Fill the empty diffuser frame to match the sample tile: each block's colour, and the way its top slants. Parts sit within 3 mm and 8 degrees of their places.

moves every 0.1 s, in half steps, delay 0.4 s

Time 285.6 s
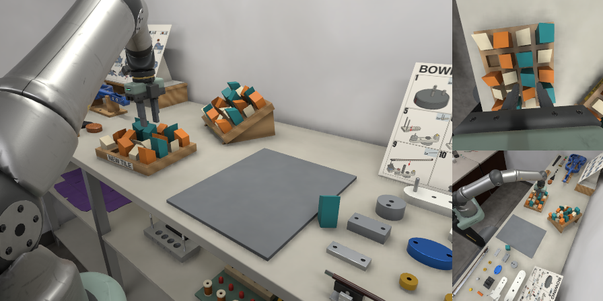C524 R441576479500600500562500578036e454497394

R583494429500522500500
R580494430499522502500e539458447
R579496429497520501500e537464447
R581498428498520499500
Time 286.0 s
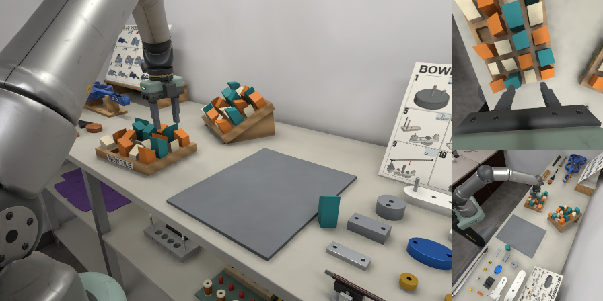C524 R458573464500600500573500568054e464482382

R581498428500522500500
R581500428500522500500
R581500428498520499500
R581500428498520499500
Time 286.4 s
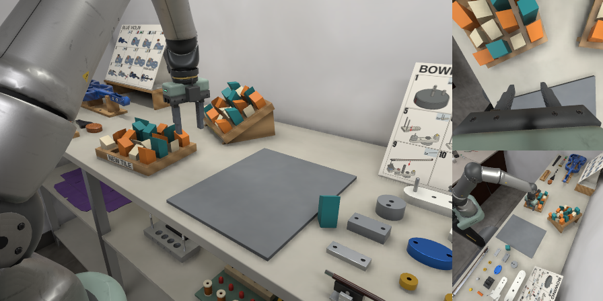C524 R476572448500600500583500555054e472472370

R581502428500522500500
R581504428499522502500
R580502430500520500500
R581504428500520500500
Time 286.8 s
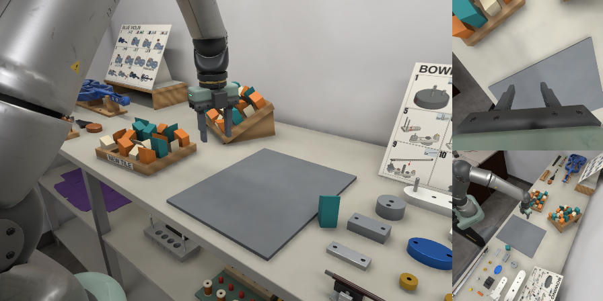C524 R494572432500600500591500541054e476465359

R580504430500522500500
R581506428498522499500e528498466
R580508430500520500500
R581510428500520500500
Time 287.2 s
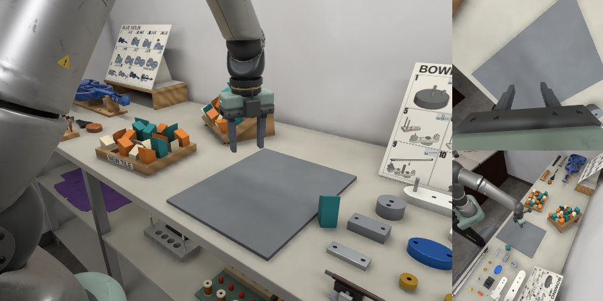C524 R512572416500600500597500525054e481462350

R580512430500522500500
R576514434500520500500
R567516440500518500500
R549516457498514499500
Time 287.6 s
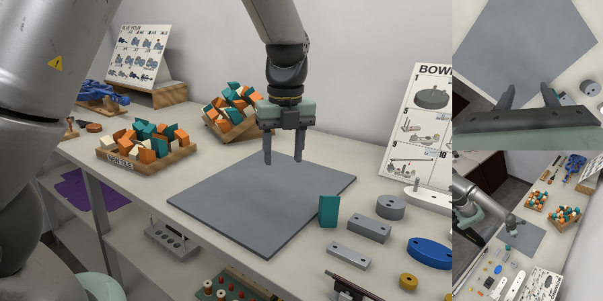C524 R530574400500600500600500509054e486461342

R529514476498508499500
R512506488
hold
R500500500
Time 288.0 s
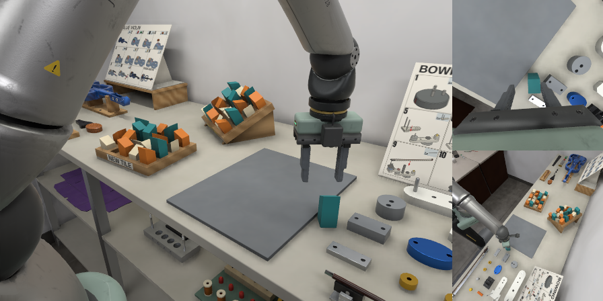C524 R546577386500600500600500494054e493463337

hold
hold
R499522502502502501500
R499546502
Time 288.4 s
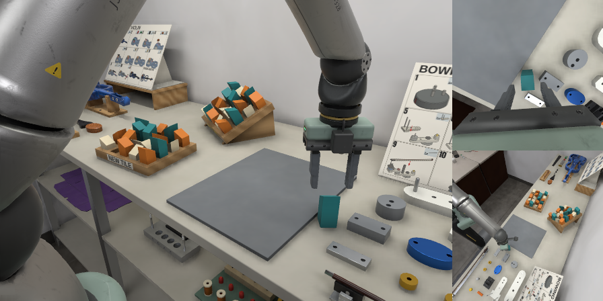C524 R548578384500600500600500492054e495464337

R500548500
R498534499
R498520499
hold
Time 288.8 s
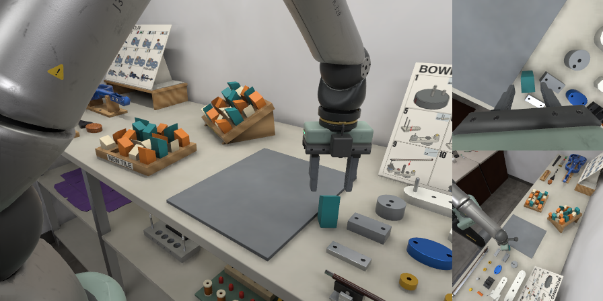C524 R548582384500600500600500492054e495465337

hold
hold
R500500500500500500460
R500500500500500500460
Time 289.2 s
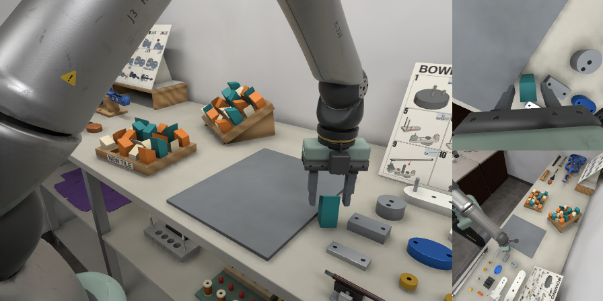C524 R548588384500600500600500492054e499468339

R500500500500500500460
R500500500500500500490
R500486500500500500490
R496464502500496500490
R484444511500492500500
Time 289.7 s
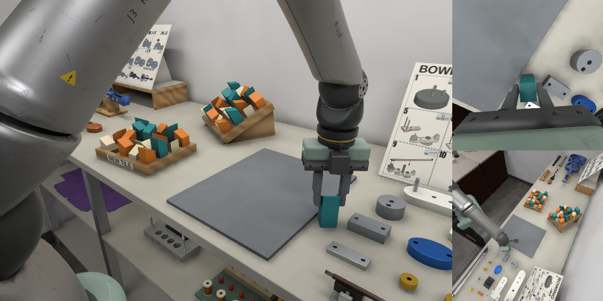C524 R548588384500600500600500492031e499468339

R462432524500486500500
R442434537500482500500
R430444546500482500500
R422456551500482500500
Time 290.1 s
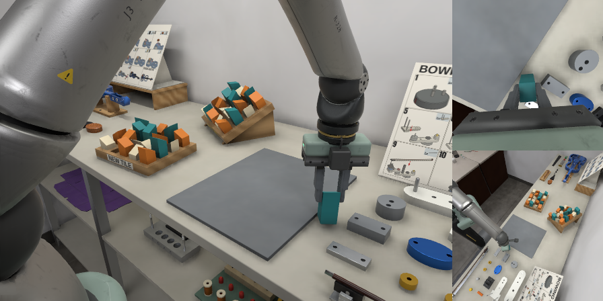C524 R548585384500600500600500493031e497466338

R417466552500482500500
R416472554500482500500e468488506
R417478555499482502500
R416480554499482502500
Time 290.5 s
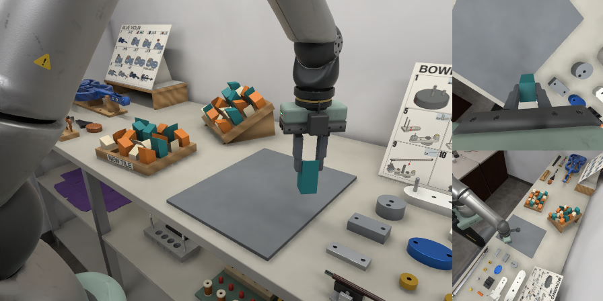C524 R536571392500600501600500505031e487459337

R414484557500482500500
R414486557500482500500
R415488556500482500500
R413490555500482500500
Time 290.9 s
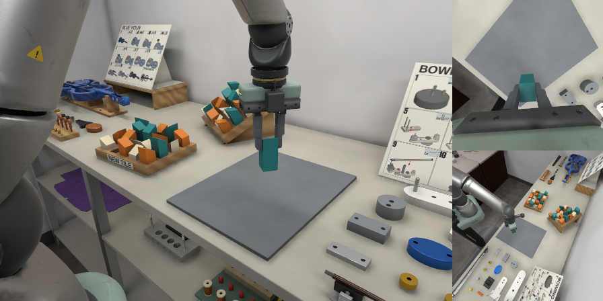C524 R518564404500600500598500519031e479456338

R412490556502482501500
R415492556502482501500
R415496556500482500500
R414496557500482500500
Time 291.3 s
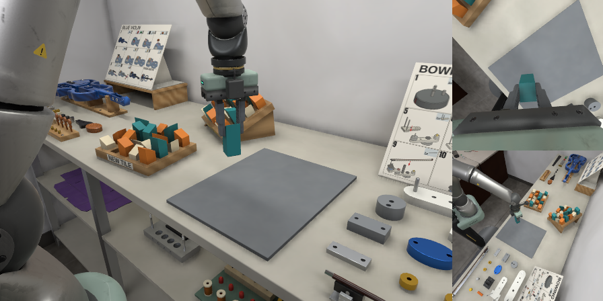C524 R499561416500600500595500532031e473455343

R414496557500482500500e489518540
R412498556500482500500
R412500556500482500500
R412502556502482501500
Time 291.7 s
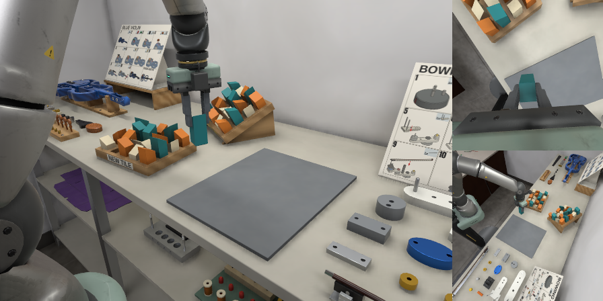C524 R479559429500600500589500545031e468457350

R415502556502482501500
R415504556500482500500
R412506556500482500500
R412506556500480500500
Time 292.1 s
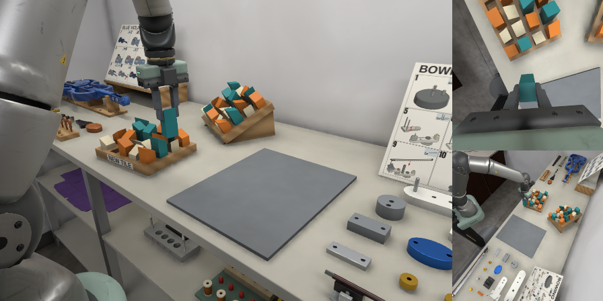C524 R460559441500600500582500557031e465462360

R414508557502482501500
R415510556502482501500
R419514552500482500500
R433516541500486500500
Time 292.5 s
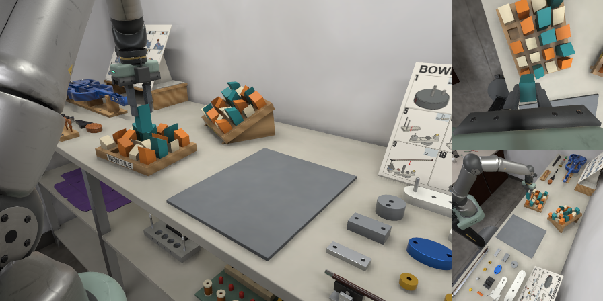C524 R440560454500600500573500568031e459469371

R453516530502490501500
R475510518502494501500
hold
hold
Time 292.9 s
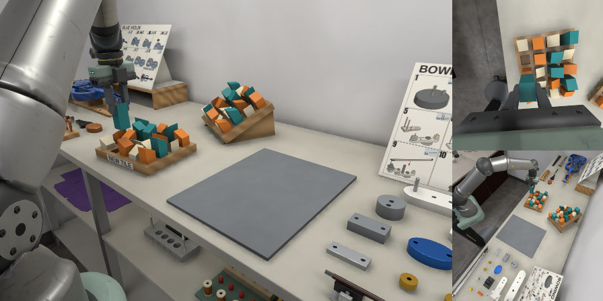C524 R422562466500600500563500578031e449480383

R500500500
hold
R500512500
R501530498500502500500
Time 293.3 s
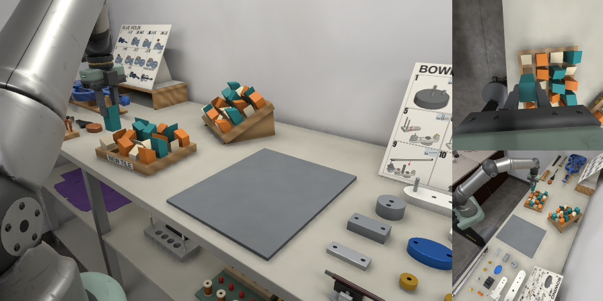C524 R415564470500600500559500581031e445485387

R500550500e508518510
R500562500
R502558501
R500542500
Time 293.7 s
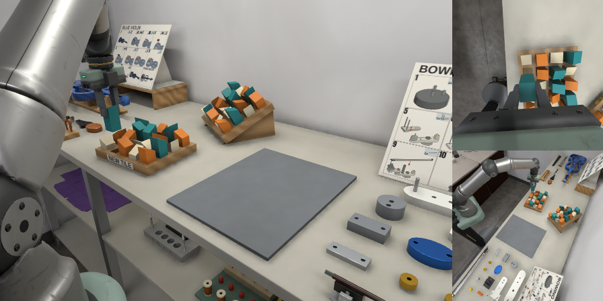C524 R415565470500600500559500581031e445486388

R500530500
R500522500
R500518500
R500518500
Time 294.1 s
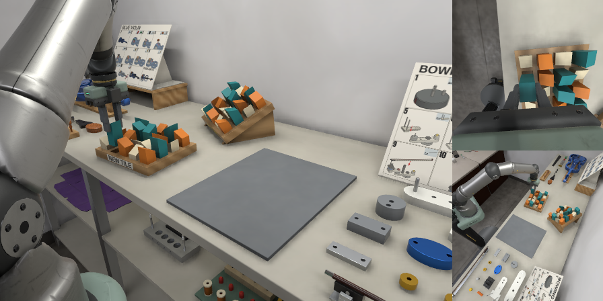C524 R415577470500600500560500580031e446490390

R500514500
hold
hold
R500500500500500500514
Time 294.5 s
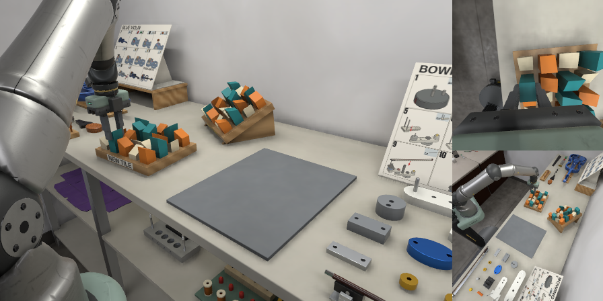C524 R415583470500600500560500580031e446492391

R500500500500500500513
hold
hold
R500496500
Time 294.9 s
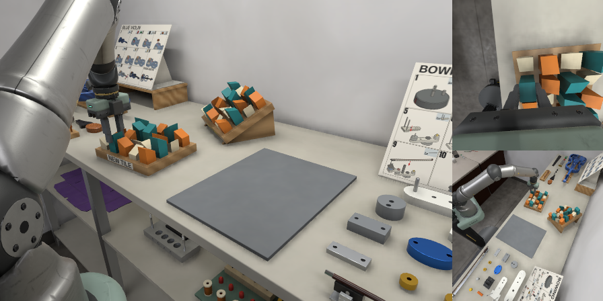C524 R415584470500600500560500580031e446493392

R500476500
R500452500
R501426498
R500408496
R502398489
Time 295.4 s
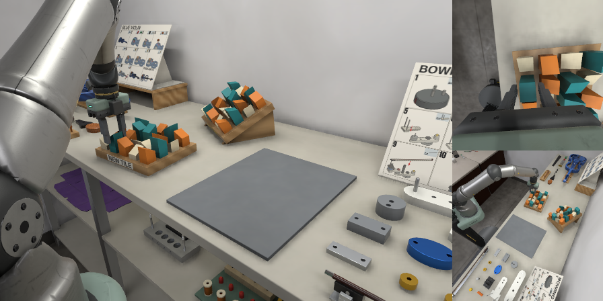C524 R415584470500600500560500580044e446493392

R505402477500500500540
R509414459500500500540
R511428439500500500540e523434444
R514456424500500500533
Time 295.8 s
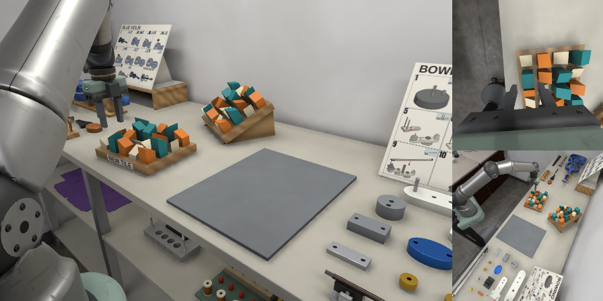C524 R415569470500600500560500580044e446486388

R515484418
R511498432
R509502454
R504504479
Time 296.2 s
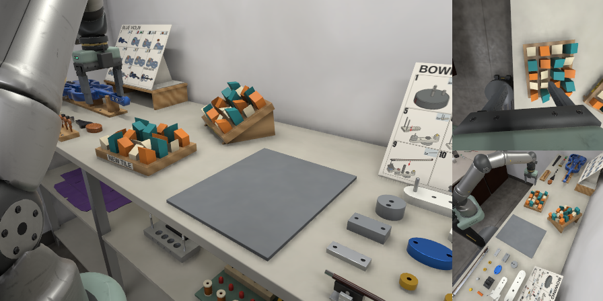C524 R417550461500600501560500580085e448474378

hold
R500500500
hold
hold
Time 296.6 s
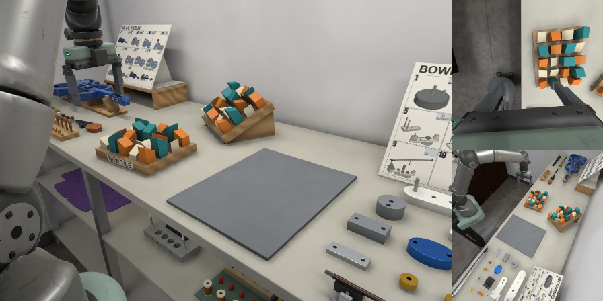C524 R419548447500600501560499580110e451463365

hold
hold
hold
hold
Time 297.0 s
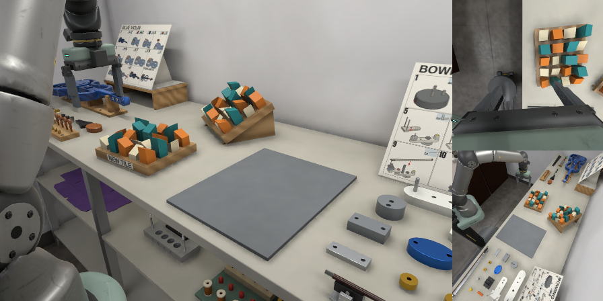C524 R419548446500600501560500580110e451463365

hold
hold
hold
hold
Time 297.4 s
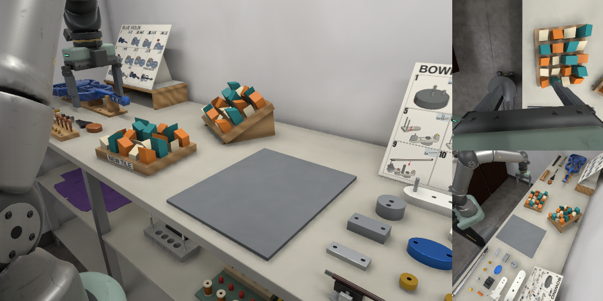C524 R419548446500600501560500580110e451463365

hold
hold
hold
hold
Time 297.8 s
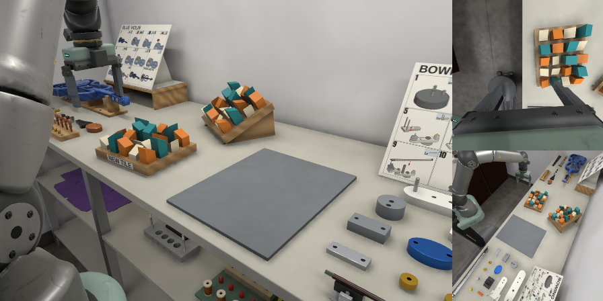C524 R419548446500600501560500580110e451463365

done
